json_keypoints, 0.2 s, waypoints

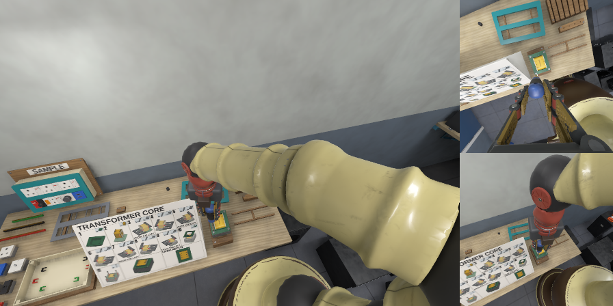R 335 177 1068, 0 0 -100, -26 -97 0, 31. Base. Camera 49 175 1684, 64 -15 -75, -22 -97 0
{"arm": {"points": [334.9, 177.4, 1187.6, 341.4, 201.5, 1067.5, 328.3, 152.4, 1067.7]}, "base": [0.0, 0.0, 0.000]}

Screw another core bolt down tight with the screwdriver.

{"arm": {"points": [335.9, 176.7, 1181.0, 335.5, 200.0, 1061.1, 336.3, 154.5, 1060.9]}, "base": [0.1, -0.1, 0.000]}
